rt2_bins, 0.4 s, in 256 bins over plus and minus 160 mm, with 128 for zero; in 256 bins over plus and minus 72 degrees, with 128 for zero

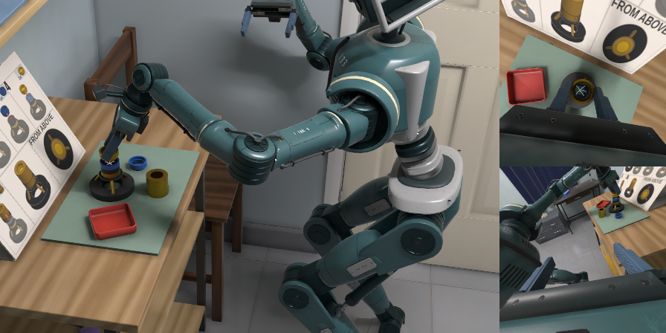R 362 -96 223, -8 92 -38, 99 4 -11, 110. L 570 415 120, 46 17 -87, 34 -94 0, 42. Base. Camera -174 1726 1090, 25 -79 -56, -95 -31 2

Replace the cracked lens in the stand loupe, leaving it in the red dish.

0 128 128 128 128 128 128 0 128 127 134 128 128 128 179 128 128 128
